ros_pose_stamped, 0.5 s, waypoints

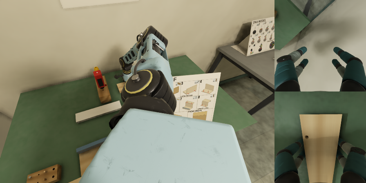R 248 -667 14, 0 0 -100, 54 -84 0, 78, tips 19 -45 131, 19 49 131, -19 49 131, -19 -46 131. L 538 271 285, 61 -9 -79, 15 99 0, 67, tips 19 41 132, 19 -42 131, -19 -42 131, -19 41 131. Base. Head -79 50. Camera 67 -76 681, 12 -63 -77, -98 -19 0
right_pose: {position: {x: 0.2484, y: -0.6670, z: 0.0136}, orientation: {x: 0.960, y: 0.281, z: -0.001, w: 0.000}}
right_gripper: {position: 0.0778}
right_thumb: {thumb_x: 0.0185, thumb_y: -0.0453, thumb_z: 0.1309}
right_index: {index_x: 0.0186, index_y: 0.0487, index_z: 0.1311}
right_middle: {middle_x: -0.0186, middle_y: 0.0488, middle_z: 0.1312}
right_ring: {ring_x: -0.0186, ring_y: -0.0462, ring_z: 0.1311}
left_pose: {position: {x: 0.5381, y: 0.2708, z: 0.2851}, orientation: {x: 0.069, y: 0.943, z: -0.025, w: 0.326}}
left_gripper: {position: 0.0670}
left_thumb: {thumb_x: 0.0185, thumb_y: 0.0414, thumb_z: 0.1315}
left_index: {index_x: 0.0186, index_y: -0.0418, index_z: 0.1314}
left_middle: {middle_x: -0.0186, middle_y: -0.0415, middle_z: 0.1314}
left_ring: {ring_x: -0.0186, ring_y: 0.0412, ring_z: 0.1314}
base: {forward: 0.0000, left: 0.0000, turn_left: 0.000}
head: {pan: -1.378, tilt: 0.876}

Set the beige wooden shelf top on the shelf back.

right_pose: {position: {x: 0.2481, y: -0.6672, z: 0.0495}, orientation: {x: 0.960, y: 0.281, z: -0.001, w: 0.000}}
right_gripper: {position: 0.0578}
right_thumb: {thumb_x: 0.0185, thumb_y: -0.0029, thumb_z: 0.1199}
right_index: {index_x: 0.0186, index_y: -0.0126, index_z: 0.1098}
right_middle: {middle_x: -0.0186, middle_y: -0.0128, middle_z: 0.1101}
right_ring: {ring_x: -0.0186, ring_y: 0.0140, ring_z: 0.1082}
left_pose: {position: {x: 0.5382, y: 0.2707, z: 0.2851}, orientation: {x: 0.069, y: 0.942, z: -0.024, w: 0.326}}
left_gripper: {position: 0.0674}
left_thumb: {thumb_x: 0.0185, thumb_y: 0.0417, thumb_z: 0.1315}
left_index: {index_x: 0.0186, index_y: -0.0416, index_z: 0.1314}
left_middle: {middle_x: -0.0186, middle_y: -0.0419, middle_z: 0.1314}
left_ring: {ring_x: -0.0186, ring_y: 0.0416, ring_z: 0.1314}
base: {forward: 0.0002, left: 0.0000, turn_left: 0.001}
head: {pan: -1.376, tilt: 0.876}
